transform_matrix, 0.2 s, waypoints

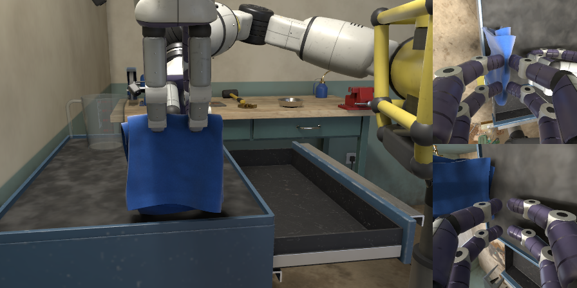R 577 226 1024, -23 67 -71, 22 -67 -71, 7, tips 29 -16 234, 29 17 235, -29 17 235, -29 -17 234. L 565 354 1134, 7 -23 -97, 30 -92 24, 3, tips 29 17 234, 29 -13 232, -29 -15 233, -29 14 233. Camera 405 945 1242, 16 -96 -24, -99 -16 0
right matrix: 0.948 0.224 -0.225 0.577 0.318 -0.670 0.671 0.226 -0.001 -0.708 -0.706 1.024; gripper: 0.007; thumb: 0.029 -0.016 0.234; index: 0.029 0.017 0.235; middle: -0.029 0.017 0.235; ring: -0.029 -0.017 0.234
left matrix: 0.951 0.302 0.071 0.565 0.310 -0.923 -0.229 0.354 -0.004 0.240 -0.971 1.134; gripper: 0.003; thumb: 0.029 0.017 0.234; index: 0.029 -0.013 0.232; middle: -0.029 -0.015 0.233; ring: -0.029 0.014 0.233

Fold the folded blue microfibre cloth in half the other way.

right matrix: 0.948 0.226 -0.225 0.573 0.320 -0.673 0.667 0.240 -0.001 -0.704 -0.710 1.022; gripper: 0.009; thumb: 0.030 -0.017 0.234; middle: -0.029 0.017 0.234; ring: -0.029 -0.016 0.234
left matrix: 0.951 0.304 0.057 0.559 0.309 -0.930 -0.197 0.371 -0.007 0.205 -0.979 1.130; gripper: 0.000; thumb: 0.030 -0.010 0.220; index: 0.029 0.022 0.213; middle: -0.029 0.023 0.213; ring: -0.029 -0.024 0.212
